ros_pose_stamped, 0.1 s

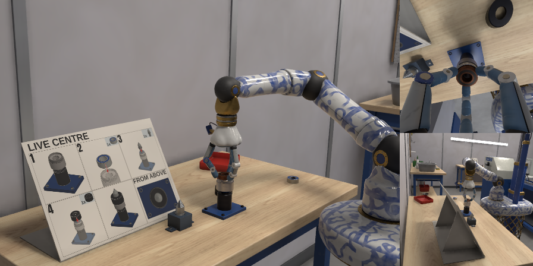R 452 253 980, 0 0 -100, -72 -69 0, 37, tips 0 -27 146, 25 14 146, -22 12 146. Base. Camera -417 1337 1445, 65 -72 -24, -74 -67 2
pose: {position: {x: 0.4517, y: 0.2530, z: 0.9795}, orientation: {x: 0.919, y: -0.394, z: -0.002, w: 0.001}}
gripper: {position: 0.0375}
thumb: {thumb_x: 0.0000, thumb_y: -0.0267, thumb_z: 0.1457}
index: {index_x: 0.0247, index_y: 0.0139, index_z: 0.1459}
middle: {middle_x: -0.0220, middle_y: 0.0122, middle_z: 0.1456}
base: {forward: 0.0000, left: 0.0000, turn_left: 0.000}

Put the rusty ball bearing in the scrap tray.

pose: {position: {x: 0.4518, y: 0.2531, z: 0.9873}, orientation: {x: 0.919, y: -0.394, z: -0.002, w: 0.000}}
gripper: {position: 0.0218}
thumb: {thumb_x: 0.0000, thumb_y: -0.0177, thumb_z: 0.1417}
index: {index_x: 0.0097, index_y: 0.0059, index_z: 0.1399}
middle: {middle_x: -0.0100, middle_y: 0.0052, middle_z: 0.1396}
base: {forward: 0.0000, left: 0.0001, turn_left: 0.000}
